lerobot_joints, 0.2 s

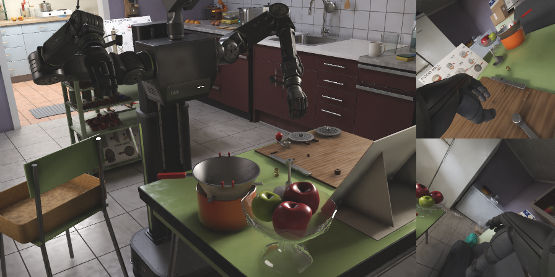R joints 142 79 -112 98 79 -71 28, 522 -460 405, 25 -4 -97, 95 -17 26, 81, tips 13 -10 103, 18 89 104, 3 89 105, -11 90 102, -24 88 86. L joints 12 114 -41 137 63 -7 34, 377 300 138, 11 -16 -98, -88 44 -17, 24, tips 12 -21 104, 18 -58 105, 4 -57 106, -11 -58 102, -23 -60 92. Torso joints 655. Camera 1502 -818 671, -78 51 -37, 56 83 -4
{"right_j1.pos": 141.6, "right_j2.pos": 79.4, "right_j3.pos": -112.2, "right_j4.pos": 97.6, "right_j5.pos": 79.0, "right_j6.pos": -70.8, "right_j7.pos": 27.7, "right_grip.pos": 100, "right_thumb_x.pos": 12.6, "right_thumb_y.pos": -10.3, "right_thumb_z.pos": 103.3, "right_index_x.pos": 17.7, "right_index_y.pos": 89.0, "right_index_z.pos": 104.3, "right_middle_x.pos": 3.3, "right_middle_y.pos": 89.5, "right_middle_z.pos": 105.3, "right_ring_x.pos": -10.5, "right_ring_y.pos": 89.9, "right_ring_z.pos": 102.2, "right_little_x.pos": -23.7, "right_little_y.pos": 87.8, "right_little_z.pos": 85.8, "left_j1.pos": 11.7, "left_j2.pos": 114.4, "left_j3.pos": -40.9, "left_j4.pos": 136.7, "left_j5.pos": 63.0, "left_j6.pos": -7.3, "left_j7.pos": 33.9, "left_grip.pos": 30, "left_thumb_x.pos": 12.5, "left_thumb_y.pos": -21.1, "left_thumb_z.pos": 104.4, "left_index_x.pos": 17.5, "left_index_y.pos": -57.8, "left_index_z.pos": 105.1, "left_middle_x.pos": 3.8, "left_middle_y.pos": -57.4, "left_middle_z.pos": 105.6, "left_ring_x.pos": -10.5, "left_ring_y.pos": -58.3, "left_ring_z.pos": 102.3, "left_little_x.pos": -23.0, "left_little_y.pos": -59.8, "left_little_z.pos": 91.8, "t1.pos": 654.8}

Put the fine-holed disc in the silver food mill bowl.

{"right_j1.pos": 141.6, "right_j2.pos": 79.4, "right_j3.pos": -112.2, "right_j4.pos": 97.5, "right_j5.pos": 79.0, "right_j6.pos": -70.7, "right_j7.pos": 27.7, "right_grip.pos": 100, "right_thumb_x.pos": 12.5, "right_thumb_y.pos": -10.3, "right_thumb_z.pos": 103.3, "right_index_x.pos": 17.8, "right_index_y.pos": 89.0, "right_index_z.pos": 104.3, "right_middle_x.pos": 3.3, "right_middle_y.pos": 89.5, "right_middle_z.pos": 105.3, "right_ring_x.pos": -10.6, "right_ring_y.pos": 89.9, "right_ring_z.pos": 102.2, "right_little_x.pos": -23.7, "right_little_y.pos": 87.8, "right_little_z.pos": 85.8, "left_j1.pos": 14.5, "left_j2.pos": 122.6, "left_j3.pos": -51.7, "left_j4.pos": 135.3, "left_j5.pos": 62.8, "left_j6.pos": -4.0, "left_j7.pos": 35.0, "left_grip.pos": 30, "left_thumb_x.pos": 12.1, "left_thumb_y.pos": -21.0, "left_thumb_z.pos": 104.8, "left_index_x.pos": 17.5, "left_index_y.pos": -57.8, "left_index_z.pos": 105.1, "left_middle_x.pos": 4.5, "left_middle_y.pos": -57.6, "left_middle_z.pos": 105.7, "left_ring_x.pos": -10.5, "left_ring_y.pos": -58.2, "left_ring_z.pos": 102.5, "left_little_x.pos": -22.9, "left_little_y.pos": -59.7, "left_little_z.pos": 91.7, "t1.pos": 654.8}
